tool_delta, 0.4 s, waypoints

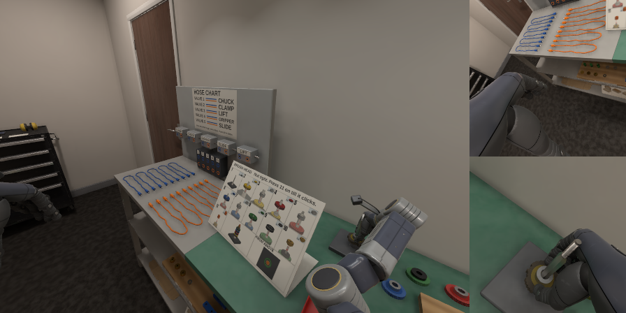R 449 521 543, -22 97 14, 54 0 84, 20, tips 15 22 124, 15 71 125, 7 43 74, -10 40 66, -21 39 60. L -376 262 268, 0 100 0, 9 0 -100, 96, tips 15 12 123, 21 -106 124, 4 -106 125, -13 -107 122, -28 -104 102. Base. Camera 594, 0 37 93, 100 0 0

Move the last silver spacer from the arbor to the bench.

R500500500500500499493t500506500i500494500m500500500r500500500l500499500 L501500500500500500500 B500500500
